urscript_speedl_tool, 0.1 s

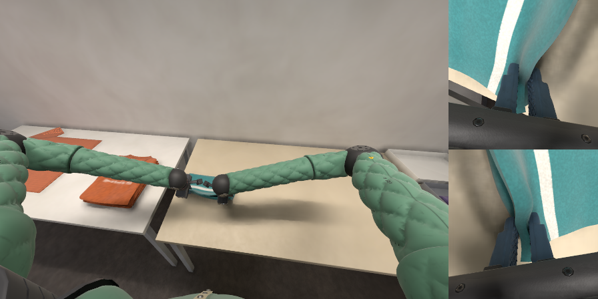R 4 707 433, 5 94 33, 11 -33 94, 14. L -192 707 470, 5 93 35, -12 36 -93, 13. Base. Camera 746, 0 66 75, 100 0 0

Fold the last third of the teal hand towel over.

speedl(in_tool([0.000, 0.075, -0.063, 0.11, -0.01, 0.00]), a=5) # right
rq_move(238) # right
speedl(in_tool([0.000, -0.072, -0.060, -0.10, 0.03, 0.00]), a=5) # left
rq_move(240) # left
set_base([0.000, 0.000, 0.00])
